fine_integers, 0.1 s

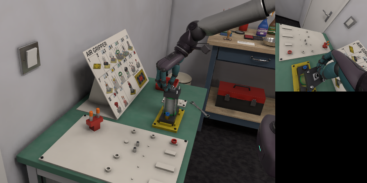R 514 -21 150, -1 0 -100, 71 70 -1, 1, tips 14 39 124, 24 55 125, 6 55 124, -9 40 60, -21 40 55. Base. Camera 344 881 588, 27 -85 -46, -94 -33 6
51406,-2052,15011,-12073,-28839,18,71,1351,3897,12380,2436,5474,12548,606,5463,12442,-936,3993,5992,-2073,3960,5457,0,0,0

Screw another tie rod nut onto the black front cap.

51412,-2040,15062,-17159,-26275,-23,0,1681,5012,12014,2246,4833,12337,602,5145,12336,-991,3997,5810,-2072,4016,5252,4,-1,-1
